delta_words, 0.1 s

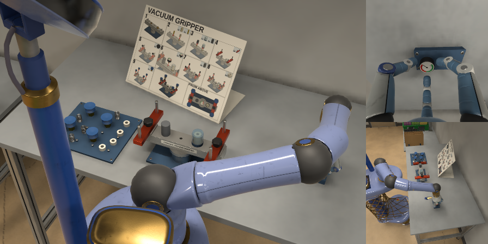R 432 1092 982, 4 99 9, -59 -5 81, 46, tips 0 -31 147, 26 15 146, -27 16 146. Base. Camera 1145, 1 68 73, 100 -1 0

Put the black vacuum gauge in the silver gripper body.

R down 5 open 1t500500500i500500500m500500500
